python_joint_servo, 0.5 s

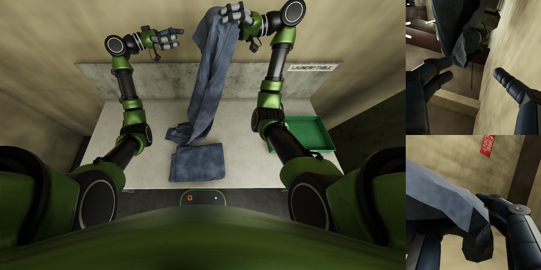R joints 6 50 90 88 -109 -72, 581 -54 780, -40 85 34, -33 -48 81, 0, tips 0 -6 141, 12 9 145, -12 10 145. L joints 11 40 89 80 -73 -129, 669 99 693, -16 -97 17, 98 -18 -11, 58, tips 0 38 145, 12 -37 146, -12 -37 146. Torso joints 819. Base. Head 0 63. Camera 101 0 984, 45 0 -89, 0 -100 0
right.servo_j([0.102, 0.870, 1.563, 1.542, -1.899, -1.251])
right.gripper.move(0.000)
right.move_thumb(0.000, -0.006, 0.141)
right.move_index(0.012, 0.009, 0.145)
right.move_middle(-0.012, 0.010, 0.145)
left.servo_j([0.193, 0.697, 1.560, 1.398, -1.268, -2.247])
left.gripper.move(0.058)
left.move_thumb(0.000, 0.038, 0.145)
left.move_index(0.012, -0.037, 0.146)
left.move_middle(-0.012, -0.037, 0.146)
torso.move(0.819)
base.move(0.000, 0.000, 0.000)
head.move(0.001, 1.099)

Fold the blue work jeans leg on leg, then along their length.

right.servo_j([0.102, 0.871, 1.564, 1.544, -1.899, -1.248])
right.move_thumb(0.000, 0.008, 0.134)
right.move_index(0.012, -0.005, 0.138)
right.move_middle(-0.012, -0.004, 0.138)
left.servo_j([0.105, 0.645, 1.660, 1.319, -1.184, -2.199])
left.gripper.move(0.062)
left.move_thumb(0.000, 0.040, 0.146)
left.move_index(0.012, -0.040, 0.146)
left.move_middle(-0.012, -0.039, 0.147)
